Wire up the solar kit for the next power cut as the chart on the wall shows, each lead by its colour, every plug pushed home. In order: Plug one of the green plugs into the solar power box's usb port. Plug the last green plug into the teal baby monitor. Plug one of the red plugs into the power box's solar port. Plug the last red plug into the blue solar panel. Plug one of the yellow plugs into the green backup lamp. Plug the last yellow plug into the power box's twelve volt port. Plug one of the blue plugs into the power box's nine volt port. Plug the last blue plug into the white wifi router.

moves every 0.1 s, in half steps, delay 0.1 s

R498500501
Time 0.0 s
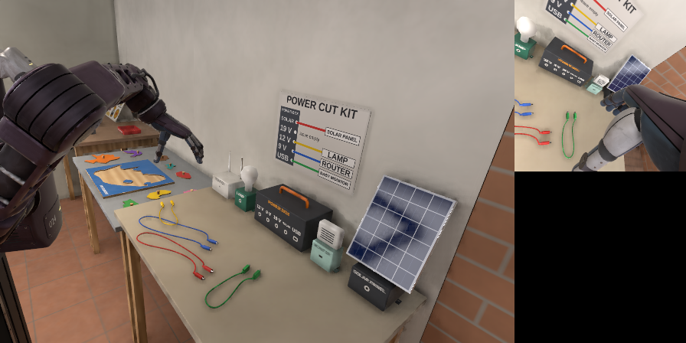C522 R454564421498600501595501533080t513490603i518589604m503589605r489590602l476588586e435522346

R498494501
R498482501e500484500
R500466502e500466500
R499452504e500452500
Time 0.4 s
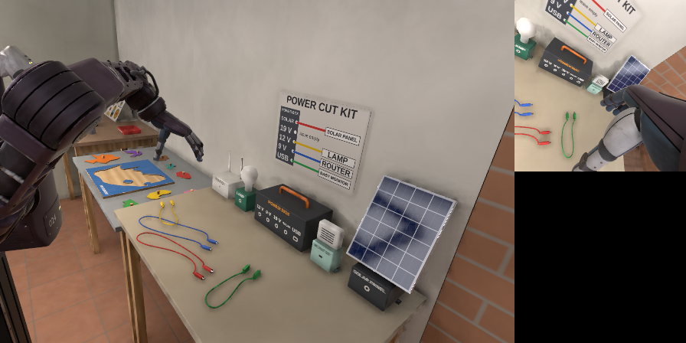C522 R454562420498600501595501533080t513490603i518589604m503589605r489590602l476588586e435521346

R497442503e498450500
R498444501e498452500
R498450501e498454500
R498456501e500456500
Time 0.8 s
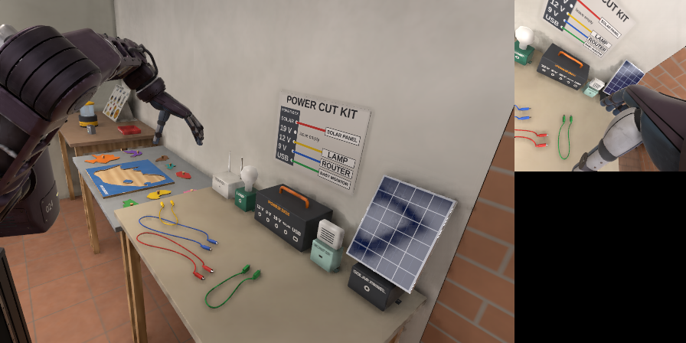C522 R454551421499600501595501533080t513490603i518589604m503589605r489590602l476588586e435512346

R498456501e500456500
R497456503e502456500
R500456502e502456500
R500464502e502456500
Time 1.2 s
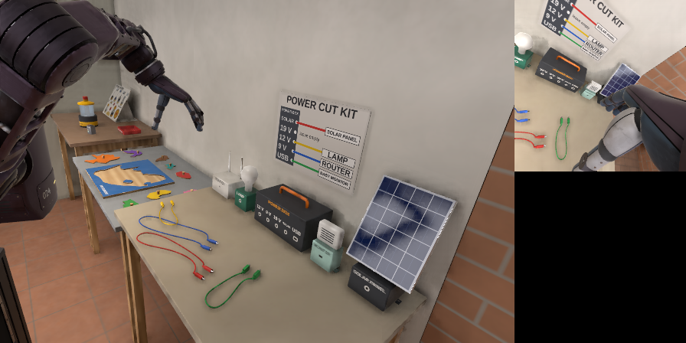C522 R454543421498600501595501533080t513490603i518589604m503589605r489590602l476588586e435503346

R498478501e502468499
hold
hold
hold
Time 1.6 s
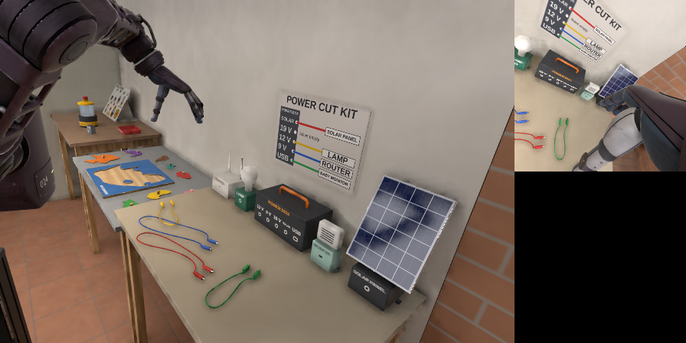C522 R454539421498600501595501533080t513490603i518589604m503589605r489590602l476588586e435496346

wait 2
Rm500499500
Ri498500500m500484499r500491501l500498501
Ri496500500m500463488r500464495l502480506
Ri496500500m501453468r502446473l505455497
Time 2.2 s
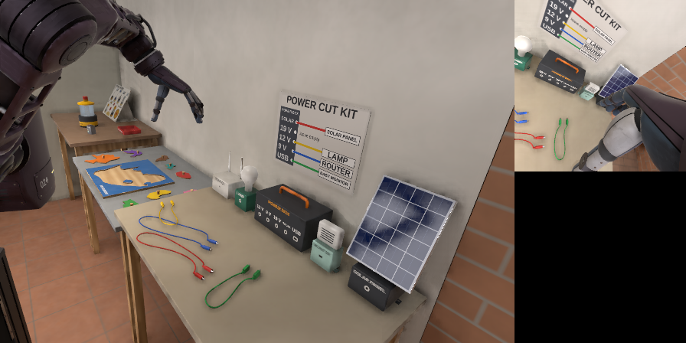C522 R454539420498600501595501533080t513490603i517589604m503586605r489588602l476587586e435497346

Ri497500500m502464463r502456456l506448473
Rm502484473l504466460
Rm501496488
Rm500498494l500500488
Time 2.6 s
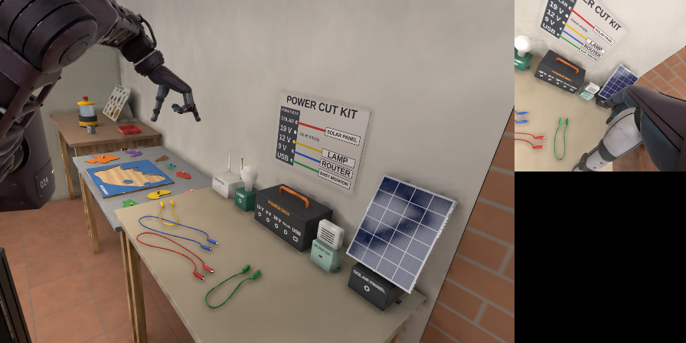C522 R454539420498600501595501533061t513490603i513589604m505537569r491533564l482532565e435497346

Rm500499496r500500498l501500497
R499500504m500500497r500500498l501500498
R504500507501498496500
R511498513502492492500r500500498l500500499
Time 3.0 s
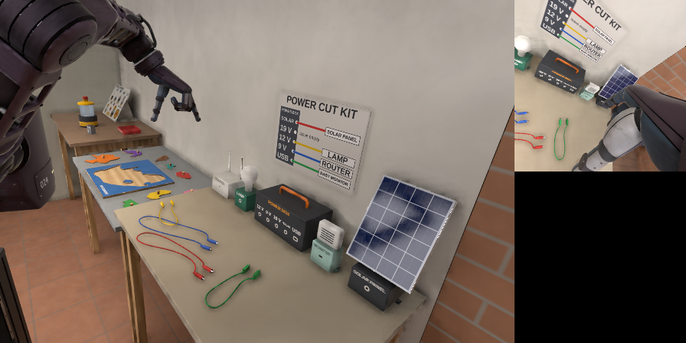C522 R454539421498600501595501533060t513489603i513589604m505536563r491533558l483532552e435497346

R522496522501488488500l500500499
R530494530502482482500
R538494540504476476500e510504511
R545492546503470470500r500501499l500501500
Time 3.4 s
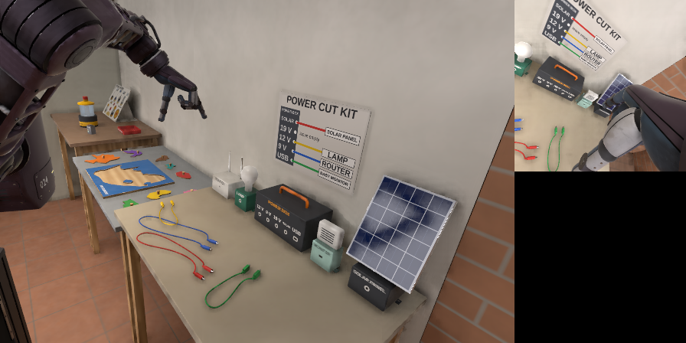C522 R459538424506600502592494539061t513489603i513589604m505537562r491533557l482532550e437498347

R549490553501466463500
R552488558500462457500
R555486564497456450500e516516518
R551486570493450443500
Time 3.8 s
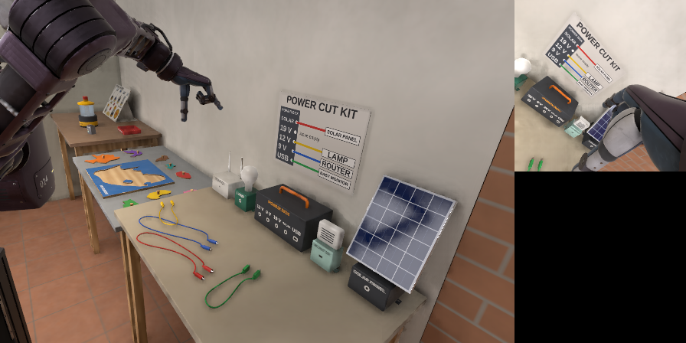C522 R469536434527596507577474558061t513489603i513589604m505537562r491534556l482533550e440500350

R546486573489444436500
R537488577484440428500e524524522
R527494576479436423500
R514502579472434417500
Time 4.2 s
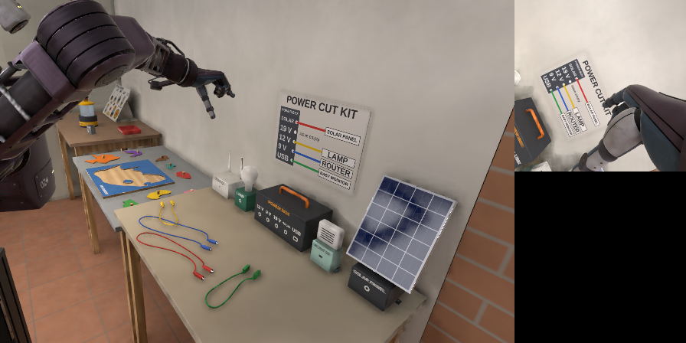C522 R479532448560579517536455582061t513489603i513589604m505537562r491534556l482533550e443503355

R500514578467432414500
R488530577462428409500e526532531
R475548570457426405500
R462566563451424402500
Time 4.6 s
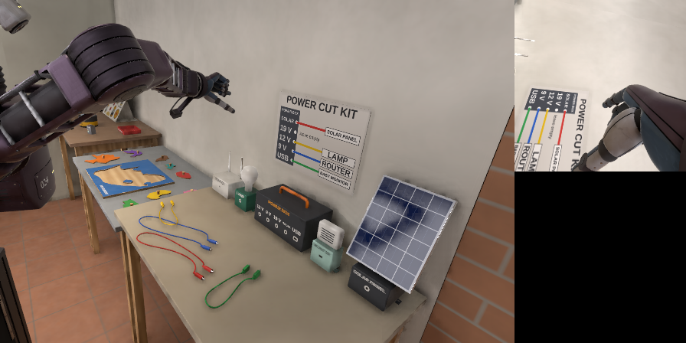C522 R481533464583542537473471592061t513489603i513589604m505537562r491534556l482533550e448509361

R455586551450422400500
R452604538448422399500
R453620524446422399500
R456630512444422398500
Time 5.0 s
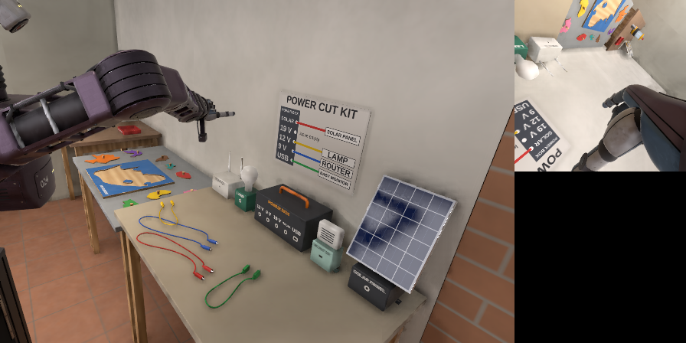C522 R472548476570506571432533565061t513489603i513589604m505537562r491534556l482533550e452517367

R465634500446422399500e513542530
R476634490448420399500
R486630480450420398500
R496620474456418401500e510540527
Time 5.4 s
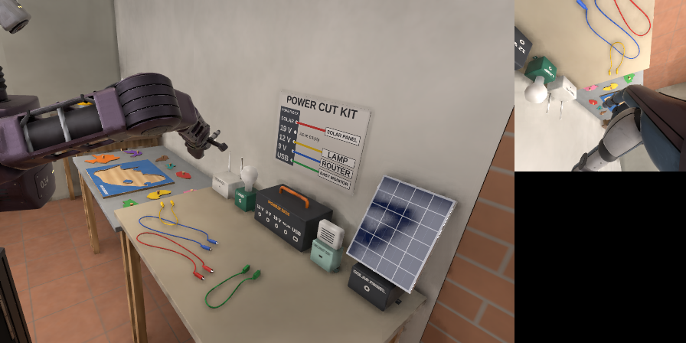C522 R463575477525502597456590509061t513489603i513589604m505537562r491534556l482533550e455525373

R505612472457418404500e509542525
R510602474460420410500e507544522
R517590473462424417500e505538524
R521580474465428424500e503534521
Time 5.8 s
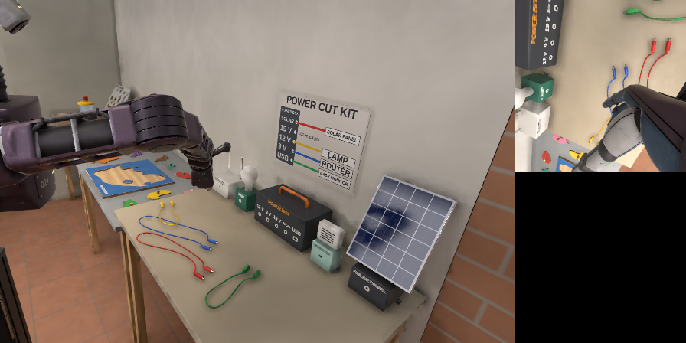C522 R463599470479529594525594477061t513489603i513589604m505537562r491534556l482533550e457534377

R522570474467434431500e502530519
R524560477467440439500e502530517
R523550481470448446500e501526515
R523540483474456455500e499520514
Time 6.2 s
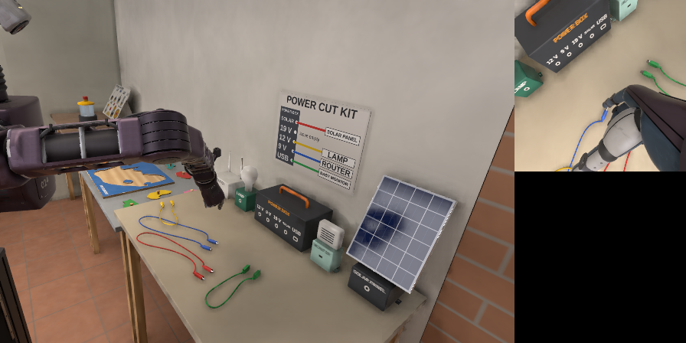C522 R468614464463562569575564483061t513489603i513589604m505537562r491534556l482533550e458540381

R520532486478464462500e500520510
R515522489482472471500
R510516492487480478500e501512506
R505510495491488488500
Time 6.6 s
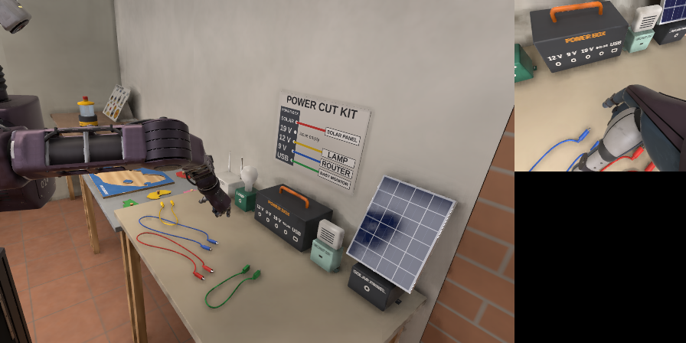C522 R473622460466581549592540497061t513489603i513589604m505537562r491534556l482533550e457544383

hold
hold
hold
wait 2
R495498503
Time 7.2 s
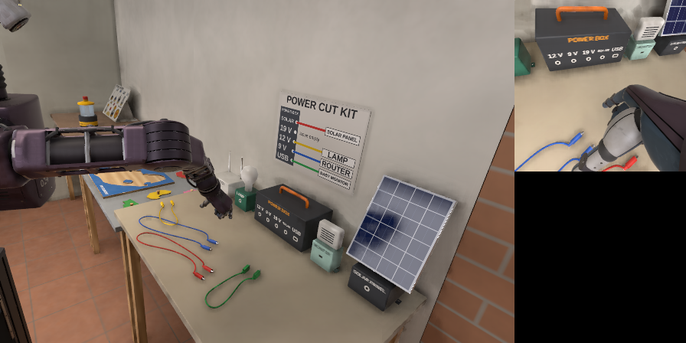C522 R474623459468584543594535500061t513489603i513589604m505537562r491534556l482533550e457545383

R493498503
hold
hold
hold
R503502495500502498500t500503501i500497501
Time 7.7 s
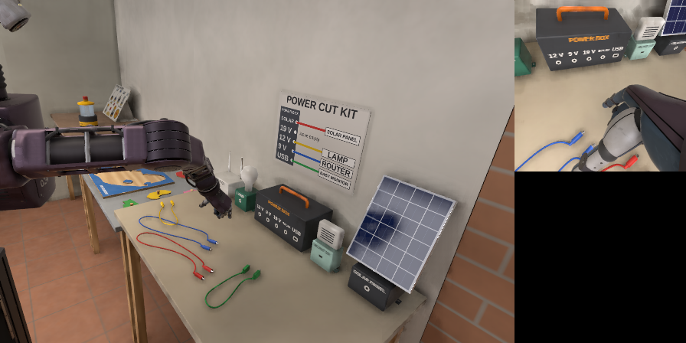C522 R474623459468584544594535500061t513489603i513589604m505537562r491534556l482533550e457545383

R508506485501508496500t500511503i500490503m500500498r500500498l500500499e505516481
R512512474502514492500t500504501i500496501m499500500r500500499l500499500e507528469
R518518467502518490500t500507502i500490502m500500499e508534465
R525522457501524486500t500518502i500479501m500500498r500500499l500500498
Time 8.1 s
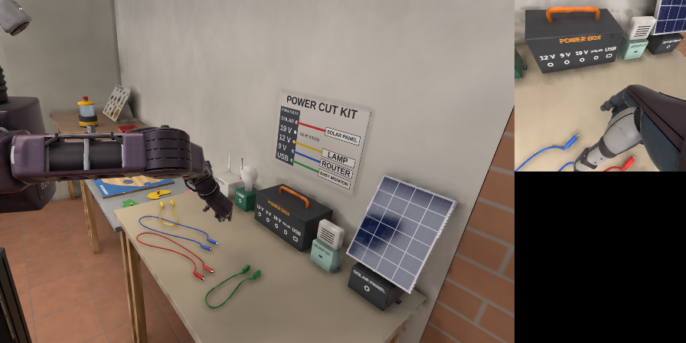C522 R476625456474585546595532495050t513496605i513581606m505537562r492534555l482533550e458547380

R529530447502530484500t500502498i499499496m500500501r500500501l501500500
R534538436502536482500t500502494i499502488
R541540430505540481500t500500487i500507488m500500502l500500501
R545542424503542478500t500507486i501497487
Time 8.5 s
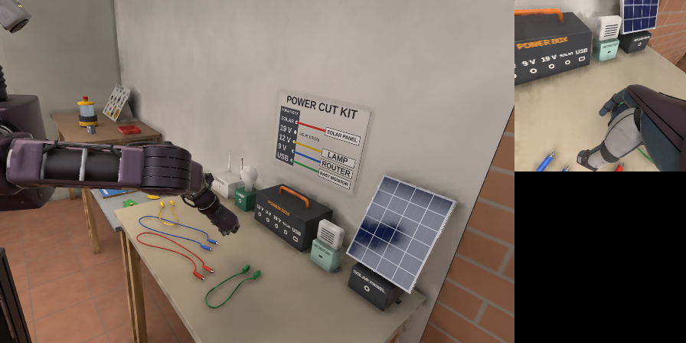C522 R483631445493586551594522475038t513503603i512572601m505537562r492534555l482532550e459553374

R542542426503540478500t500509490i501492493
R538540433503538480500t501510495i501490496
R534538444502532484500t501510498i501491499
R524546460501524488500t500505499
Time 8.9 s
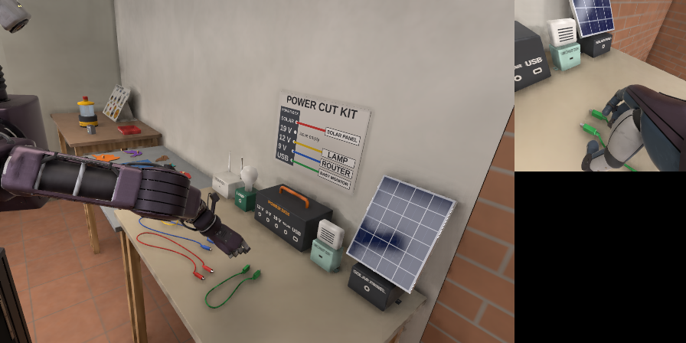C522 R493639431518584552587511452023t514514591i514564592m505537563r492534555l482533550e459562367

R514552475500516492500i501495500
R507550487501510494500i500497500
R503538497
R498522500t501503500
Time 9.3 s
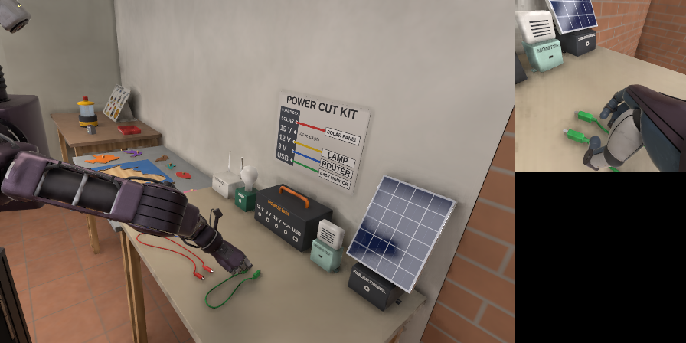C522 R496648426528582550582507443016t513518590i514558592m505537563r492534555l482533550e458570367

Rt500501500i500498499
R498500501t501506498i501492497m500500498r500500498l501500499
Rt500501499i500498499m500500499r500500499l501500500
Rt501507498i501495498m500500498r500500498l501500499
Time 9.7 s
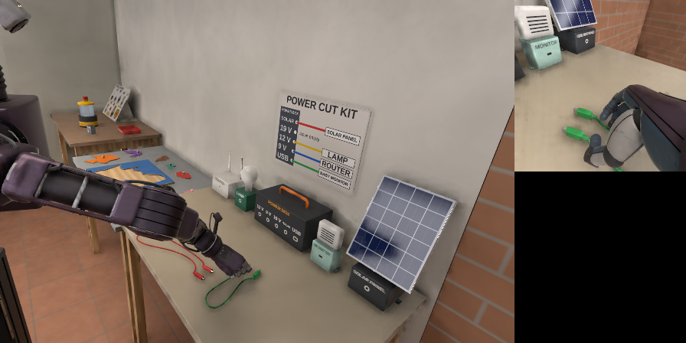C522 R496650426528582550582507443011t514522590i515553590m505537561r492534555l482533549e457572368

R500504508500498500500t500500501i499504501m500500501r500500501l500500501
R508512520500496500500
R514524528500494500500i499504502
R517536533500494500500
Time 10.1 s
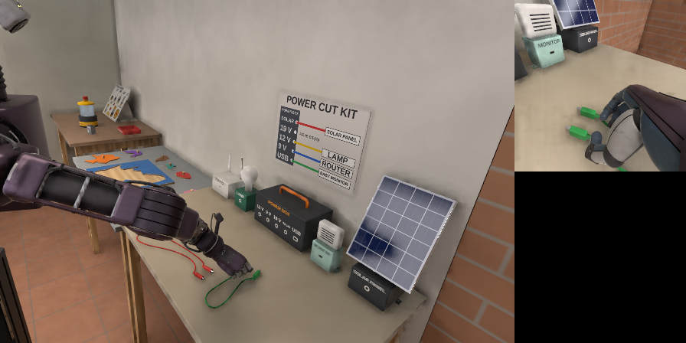C522 R497652429527582551583507444010t514523590i514556591m505536562r492534555l482533550e457573370

R514540528
R508538520498498500500
R502526511
R499514504
